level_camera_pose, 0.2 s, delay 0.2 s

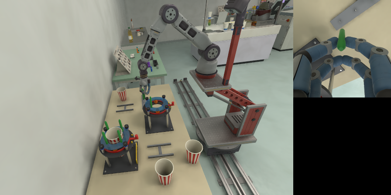R -79 666 1051, -1 100 0, 49 1 87, 6, tips 18 -11 145, 18 11 145, -18 5 143, -18 -5 142. Base. Camera 830, -6 56 82, 99 11 0
R480667513499600500549501587006t500500500i500500500m500500500r500500500 B500500500

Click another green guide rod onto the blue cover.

R487644492499600500541501591000t500523488i500466479m500473483r500526483
